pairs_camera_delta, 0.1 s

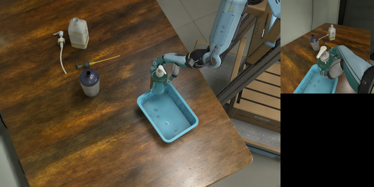R 78 -65 1564, -48 69 54, -67 -68 28, 56, tips 16 13 124, 21 84 125, 4 84 125, -12 78 122, -28 80 110. Camera 1591, 3 -40 -91

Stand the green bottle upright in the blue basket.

position x=+28 y=+53 z=-23 rotation rx=+0.0 ry=-4.7 rz=-10.6 grip=-14 thumb thumb_x=+2 thumb_y=+23 thumb_z=-4 index index_x=-1 index_y=-16 index_z=-2 middle middle_x=+0 middle_y=-8 middle_z=-1 ring ring_x=+0 ring_y=+0 ring_z=+0
